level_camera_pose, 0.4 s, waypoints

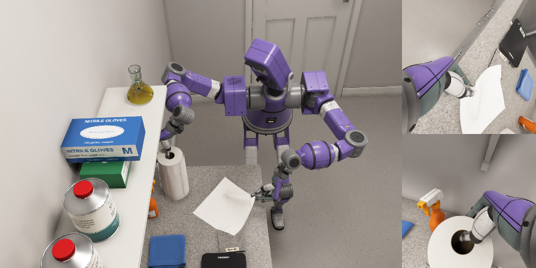R -265 1131 1073, -9 93 -37, -100 -6 7, 28, tips 14 11 124, 22 53 127, 5 54 129, -13 48 122. L 131 1281 963, -94 34 -4, -30 -75 59, 0, tips 11 -38 125, 17 -49 125, 6 -45 63, -10 -43 56. Camera 1342, -5 68 73, 100 7 0
R434783518491593463400494507028t500500500i500500500m500500500r500500500 L533820491406534496470425559000t500500500i500500500m500500500r500500500

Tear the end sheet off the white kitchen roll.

R436783523475592471414493551012t507555480i495469484m501479488r502493497 L534821492406534493468426559000t505483495i502512495r500501501
